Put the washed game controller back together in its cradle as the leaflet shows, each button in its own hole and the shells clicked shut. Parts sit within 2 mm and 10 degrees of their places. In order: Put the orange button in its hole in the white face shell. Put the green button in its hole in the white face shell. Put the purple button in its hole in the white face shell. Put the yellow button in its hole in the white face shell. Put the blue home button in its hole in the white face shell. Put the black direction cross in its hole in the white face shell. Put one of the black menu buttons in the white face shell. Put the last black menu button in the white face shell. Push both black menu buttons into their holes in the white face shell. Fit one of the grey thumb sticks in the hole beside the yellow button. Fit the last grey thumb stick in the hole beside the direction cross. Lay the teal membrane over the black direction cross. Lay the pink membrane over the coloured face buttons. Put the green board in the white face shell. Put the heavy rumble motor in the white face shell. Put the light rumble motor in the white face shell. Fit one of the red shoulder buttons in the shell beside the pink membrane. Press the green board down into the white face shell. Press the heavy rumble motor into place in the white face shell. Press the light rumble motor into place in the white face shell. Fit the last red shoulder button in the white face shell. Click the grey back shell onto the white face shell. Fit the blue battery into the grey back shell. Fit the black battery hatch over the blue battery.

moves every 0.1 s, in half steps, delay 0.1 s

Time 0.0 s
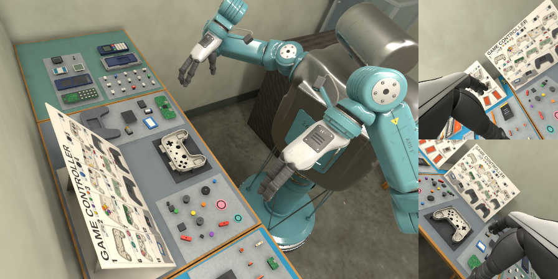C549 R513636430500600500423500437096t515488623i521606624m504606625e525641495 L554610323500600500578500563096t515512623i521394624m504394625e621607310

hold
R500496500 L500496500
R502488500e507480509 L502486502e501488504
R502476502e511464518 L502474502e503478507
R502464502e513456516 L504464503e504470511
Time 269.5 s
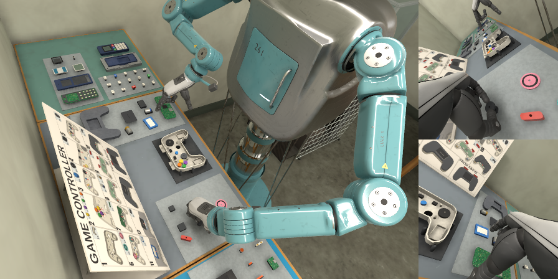C549 R494672429500600499403500477072t515488623i515605624m506544574e490623503 L521686331500600500571500429008t518470606i518438608m506457570e602615317

L499472502
L499464502
L500468500
L501478498
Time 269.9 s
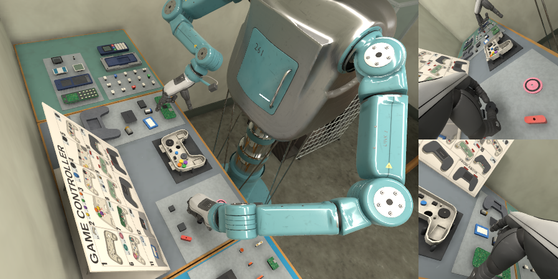C549 R494672429500600499403500477072t515488623i515605624m506544574e490623503 L521681331500600500571500429008t518470606i518438608m506457570e604613315

L500488500
hold
hold
hold
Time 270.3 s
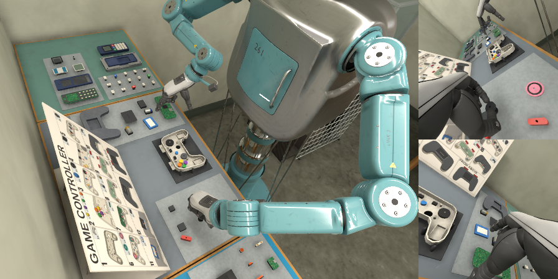C549 R494672429500600499403500477072t515488623i515605624m506544574e490623503 L521678331500600500571500429008t518470606i518438608m506457570e604612315

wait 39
L497488510
L491478527e494488494
L482480557504500500500
L473490582507498500500
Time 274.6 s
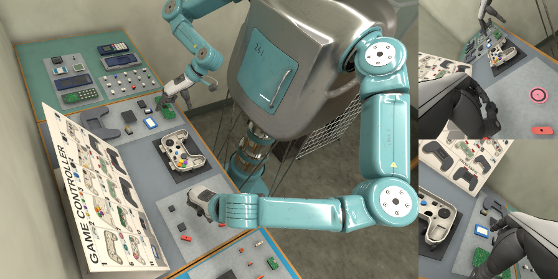C549 R494672429500600499403500477072t515488623i515605624m506544574e490623503 L519675335500600501571501429008t518470606i518438608m506457570e604611314

L468496598512496500500
L467498604513496501500
L466500606512498503500
L466500606511498502500
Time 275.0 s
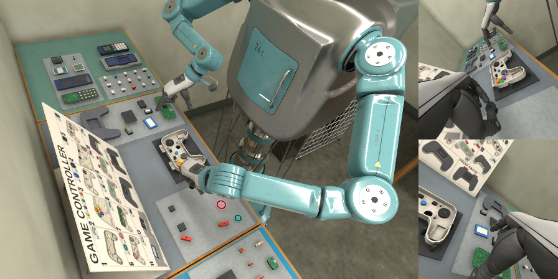C549 R494672429500600499403500477072t515488623i515605624m506544574e490623503 L512674356499600509573507431008t518470606i518438608m506457570e598615317

L468502607512496500500
L466502606513496501500
L469500601512498503500e457526537
L472504593511498502500e458522538
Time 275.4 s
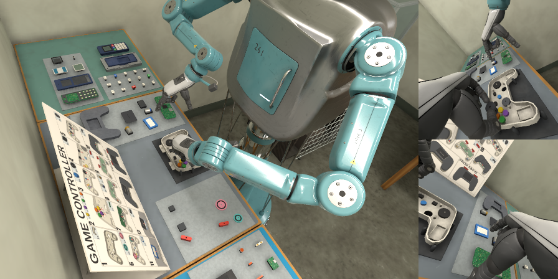C549 R494672429500600499403500477072t515488623i515605624m506544574e490623503 L505674380499598518574513434008t518470606i518438608m506457570e588622324

L476514574
L483526555504498500500
L490528531
L497524512
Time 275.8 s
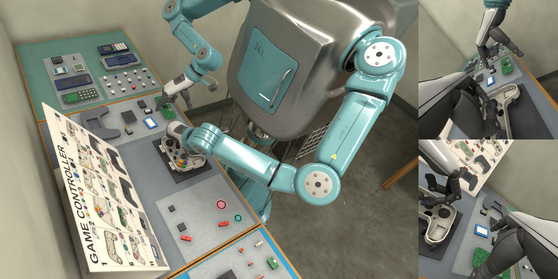C549 R494672429500600499403500477072t515488623i515605624m506544574e490623503 L500678395498597522575516436008t518470606i518438608m506457570e581626332

L500514500
hold
hold
hold
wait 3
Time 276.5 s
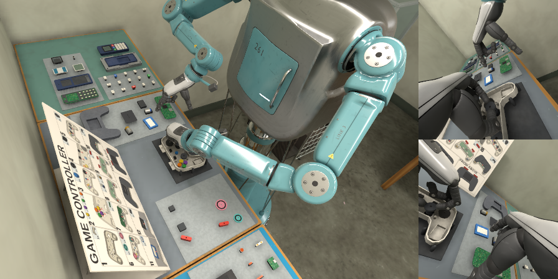C549 R494672429500600499403500477072t515488623i515605624m506544574e490623503 L500680395498597522575517436008t518470606i518438608m506457570e580628334

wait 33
L502504501501498505500
L504506500503498511500
L504504500503498511500
L503502499
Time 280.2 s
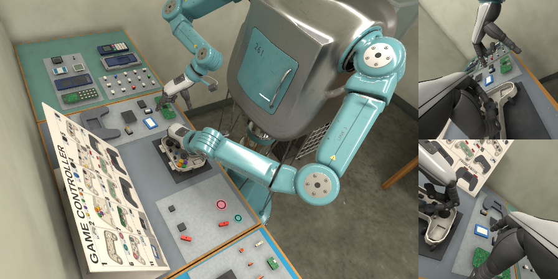C549 R494672429500600499403500477072t515488623i515605624m506544574e490623503 L501681395493597523574521437008t518470606i518438608m506457570e582629334

L501504498502500501500
L500504500
hold
L503502499
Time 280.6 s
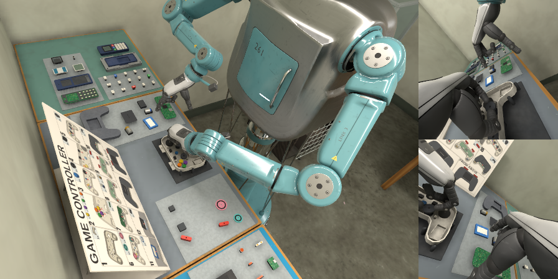C549 R494672429500600499403500477072t515488623i515605624m506544574e490623503 L501681395491597524574523437008t518470606i518438608m506457570e584629334

hold
L504502498
L501502498498500499500
L500504500497500498500
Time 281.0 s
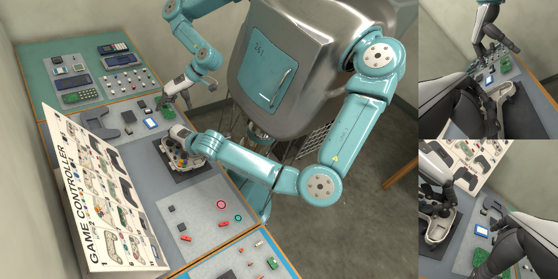C549 R494672429500600499403500477072t515488623i515605624m506544574e490623503 L501682395491597524574522437007t518470606i518438608m506457570e584629334

L496504502494500491500
L496504502491500488500
L495504504490498489500
L496502502490498489500
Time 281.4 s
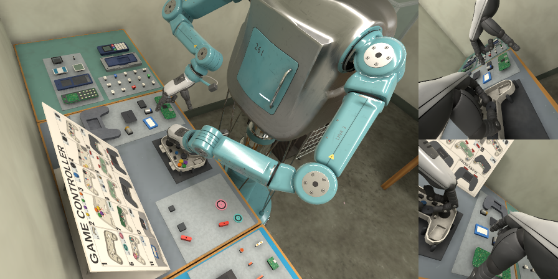C549 R494672429500600499403500477072t515488623i515605624m506544574e490623503 L501683395498598519576514436007t518470606i518438608m506457570e581629334

L499502502
hold
hold
hold
hold
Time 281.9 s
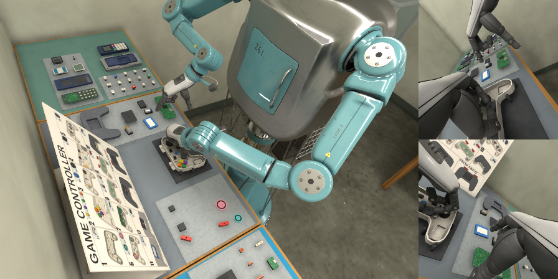C549 R494672429500600499403500477072t515488623i515605624m506544574e490623503 L501683395501599516577509436007t518470606i518438608m506457570e579628336

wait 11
L499500502
L497500501
hold
hold
hold
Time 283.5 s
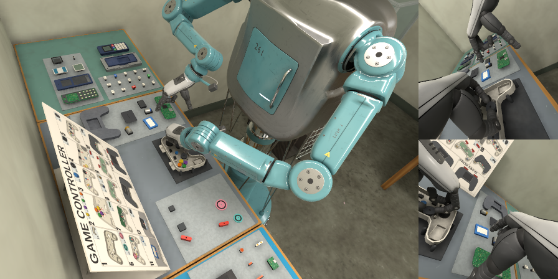C549 R494672429500600499403500477072t515488623i515605624m506544574e490623503 L500683395501599516577509436007t518470606i518438608m506457570e578628336

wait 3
Li501502499
Lt499500500i500501500
Lt500501500i500499500
Lt500502500i499498500
Lt500503500i499496500
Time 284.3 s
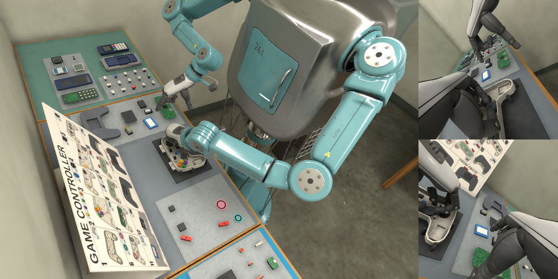C549 R494672429500600499403500477072t515488623i515605624m506544574e490623503 L500683395501599516577509436008t517471606i518438608m506457570e578628336

Lt499504500i499494499m500500502
Lt500502500m500500503
hold
Li500499500
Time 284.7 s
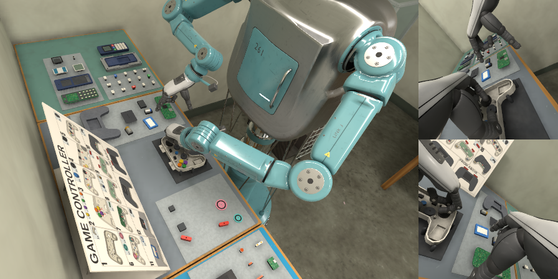C549 R494672429500600499403500477072t515488623i515605624m506544574e490623503 L500683395501599516577509436015t517474606i517432608m506457572e578628336

hold
L504496498
L511484490
L524478472497504501500
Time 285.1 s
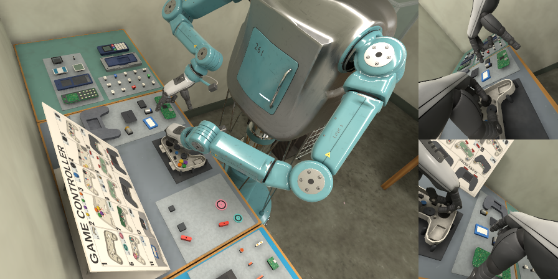C549 R494672429500600499403500477072t515488623i515605624m506544574e490623503 L501682395501599516577509436015t517474606i517432608m506457573e579628335

L542482446496510502500m500500501
L555492428496516502500
L562498418495522501500
L563500416495524501500
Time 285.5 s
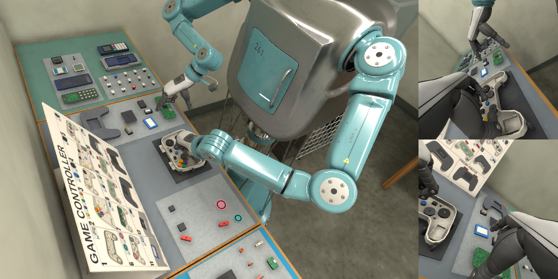C549 R494672429500600499403500477072t515488623i515605624m506544574e490623503 L511679383501599512571508430015t517474606i517432608m506457574e587624327

L563500419495524501500
L564502417493522503500
L566500414493522503500
L568500415493524500500
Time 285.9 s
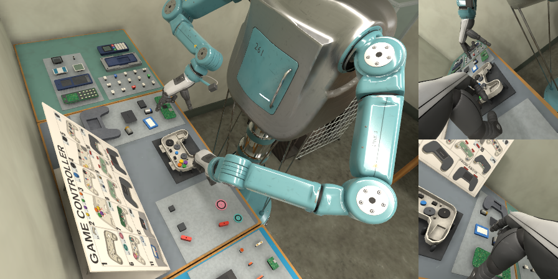C549 R494672429500600499403500477072t515488623i515605624m506544574e490623503 L524679364500600508557506418015t517474606i517432608m506457574e600617318

L567498417493524500500
L564500417493522500500
L561504423494522499500
L552510431494518499500e528474489
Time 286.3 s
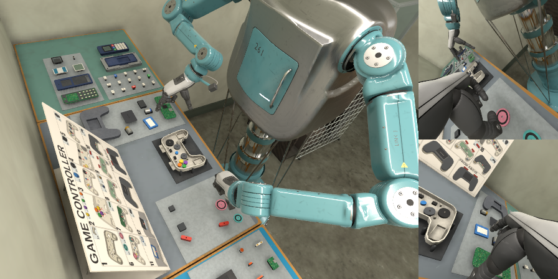C549 R494672429500600499403500477072t515488623i515605624m506544574e490623503 L539679346500600502543502410015t517474606i517432608m506457574e612610314

L539518447496510500500
L526524465498504499500
L512526484
L502520497
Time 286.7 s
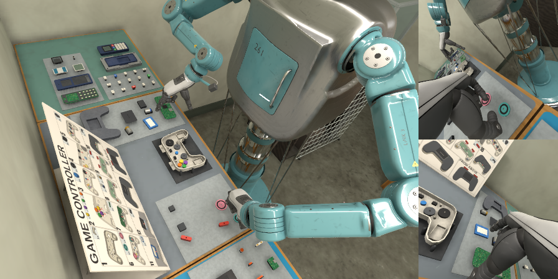C549 R494672429500600499403500477072t515488623i515605624m506544574e490623503 L547683336500600500536500407015t517474606i517432608m506457574e617606313

hold
hold
hold
hold
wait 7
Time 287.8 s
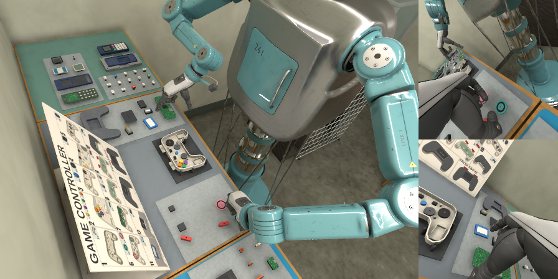C549 R494672429500600499403500477072t515488623i515605624m506544574e490623503 L547685336500600500536500407015t517474606i517432608m506457574e616608313

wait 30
L500498500
L498488499
L497478501
L499478502
L500482500
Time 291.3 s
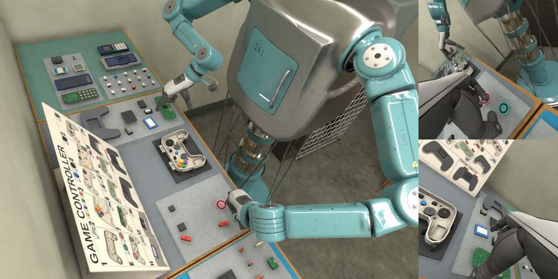C549 R494672429500600499403500477072t515488623i515605624m506544574e490623503 L546682336500600500536500407015t517474606i517432608m506457574e617607313

hold
L500496500
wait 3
Lt505498502i499496503m500500502
Lt527484502i499481510m499500517
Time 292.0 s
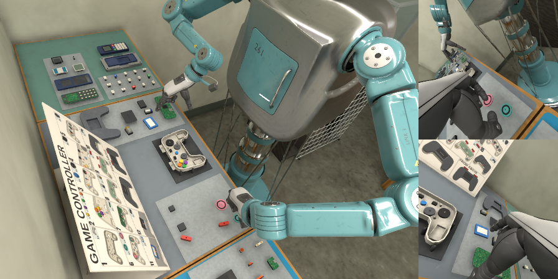C549 R494672429500600499403500477072t515488623i515605624m506544574e490623503 L546680336500600500536500407015t517474606i517432608m506457574e617605312

Lt544465494i501455507m497468547
Lt542449480i505438490m497415541
Lt519443469i507451483m499396508
Lt494452470i509475486m501427484
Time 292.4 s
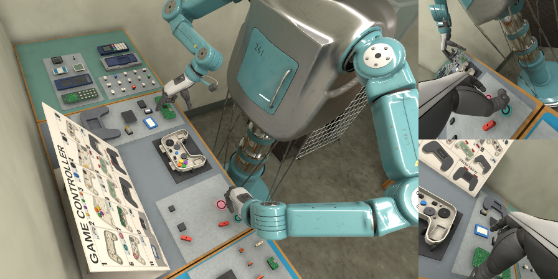C549 R494672429500600499403500477072t515488623i515605624m506544574e490623503 L546680336500600500536500407023t562443603i517386616m503424623e617605312

Lt489473481i506491493m501471483
Lt491491495i504497497m501492493
Lt495504507i502507506m500524514
Lt492512515i502519515m500581513
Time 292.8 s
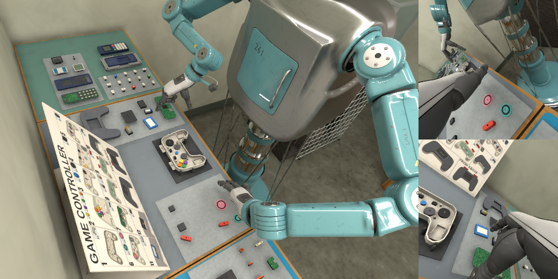C549 R494672429500600499403500477072t515488623i515605624m506544574e490623503 L546680336500600500536500407027t560397573i526360600m504351607e617605312

Lt484518517i502524517m501605474
Lt478517512i502518511m501574444
Lt482513506i501509505m501529450
Lt490506502i500507504m500504479
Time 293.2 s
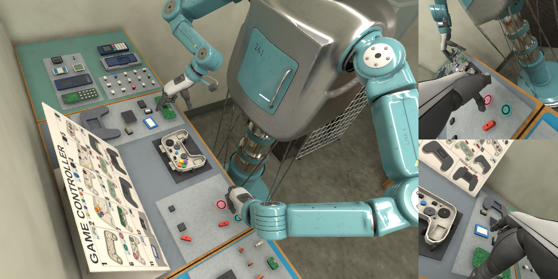C549 R494672429500600499403500477072t515488623i515605624m506544574e490623503 L546680336500600500536500407000t542414592i529383618m505457589e617605312

Lm500500493
Lt500502502m500499495
L499498502t501502501m500499496
L495484504t500502500
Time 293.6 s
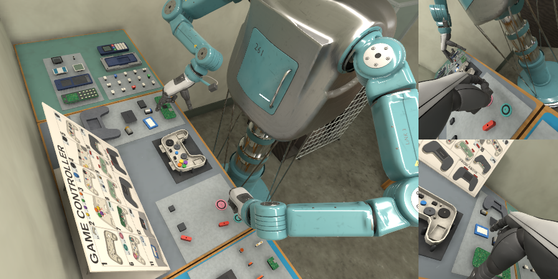C549 R494672429500600499403500477072t515488623i515605624m506544574e490623503 L546680336500600500536500407000t532420594i529389621m505460566e617605312

L487474513502500501500
L466474536505496503500
L444482557507492504500
L432490569507488507500
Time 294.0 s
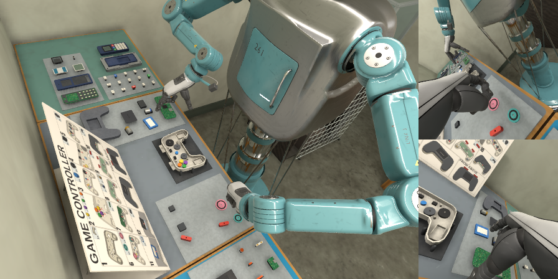C549 R494672429500600499403500477072t515488623i515605624m506544574e490623503 L543676340499600502537502407000t532422594i529390621m505460564e616605312

L432498573511486509500
L433500576514486508500e456528515
L431498575512484507500
L431498575512484507500
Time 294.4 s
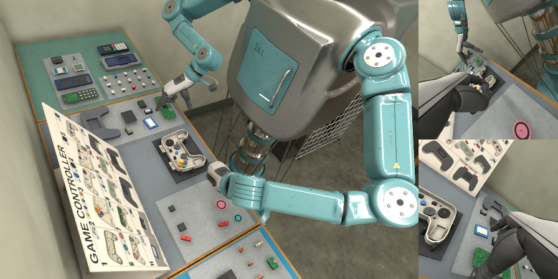C549 R494672429500600499403500477072t515488623i515605624m506544574e490623503 L528675356494599509546511412000t532422594i529390621m505460564e606612315

L433502576512486507500
L435508573512488507500
L441514567510488506500
L457526551507492504500
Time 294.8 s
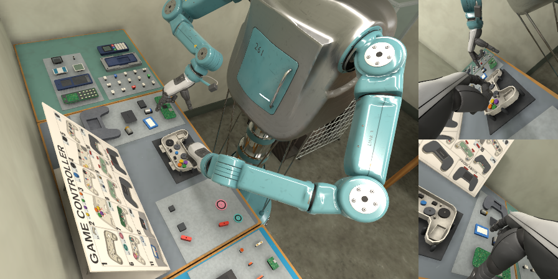C549 R494672429500600499403500477072t515488623i515605624m506544574e490623503 L513675372488598517554521418000t532422594i529390621m505460564e595619321

L474534531
L487530513
L498522503
hold
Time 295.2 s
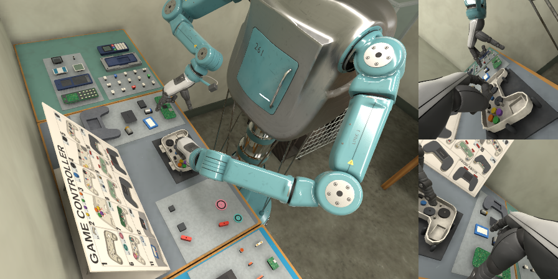C549 R494672429500600499403500477072t515488623i515605624m506544574e490623503 L506681380486597519556524421000t532422594i529390621m505460564e589624326

L500502500
hold
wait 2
L500508500
L502514501
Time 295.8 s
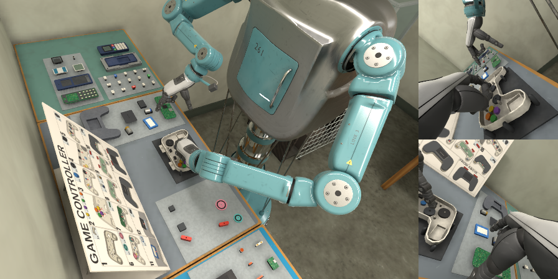C549 R494672429500600499403500477072t515488623i515605624m506544574e490623503 L506682380486597519556524421000t532422594i529390621m505460564e589625327

L502512501
L500508500
L500506500
L502504501
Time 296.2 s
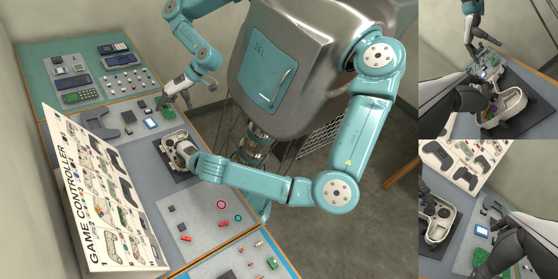C549 R494672429500600499403500477072t515488623i515605624m506544574e490623503 L506685380486597519556524421000t532422594i529390621m505460564e589626328

L503502502
L503502502
L503502502
L503500502
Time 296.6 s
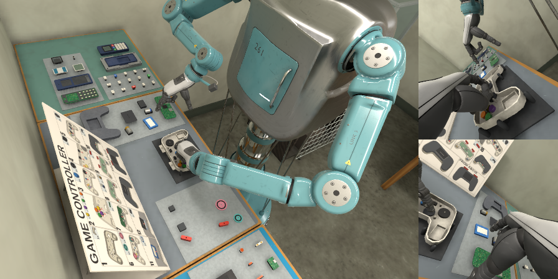C549 R494672429500600499403500477072t515488623i515605624m506544574e490623503 L506685380486597519556524421000t532422594i529390621m505460564e590626328

L503500502
L503500502
hold
hold
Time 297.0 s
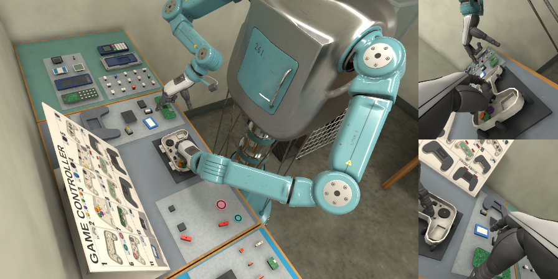C549 R494672429500600499403500477072t515488623i515605624m506544574e490623503 L507685381486597519556524421000t532422594i529390621m505460564e590626328

L500496500
L500490500
L500478500e498486487
L502464501
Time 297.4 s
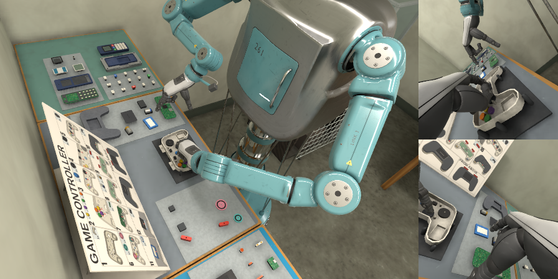C549 R494672429500600499403500477072t515488623i515605624m506544574e490623503 L507684381486597519556524421000t532422594i529390621m505460564e590626327

L500454500
L498452499
L498460499
L500474500
